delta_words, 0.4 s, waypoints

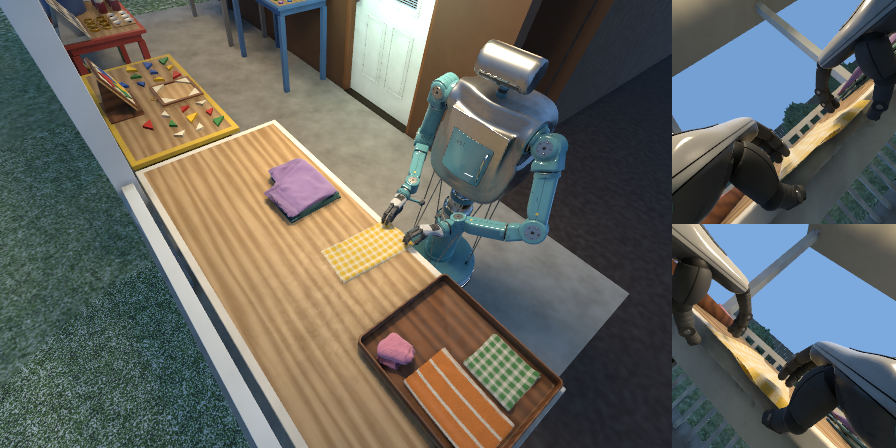R 272 1166 981, -44 70 -57, -43 -72 -55, 46, tips 15 17 124, 21 77 125, 4 77 125. L 353 1167 872, -67 69 -27, 64 72 25, 45, tips 15 -17 124, 21 -77 125, 4 -77 125. Base. Camera 1970, 3 77 64, 100 -4 0

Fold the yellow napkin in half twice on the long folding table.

R left 8 near 10 tipaway 0 close 1t500500500 L left 11 near 5t500500500i500501500m500500500 B500500500
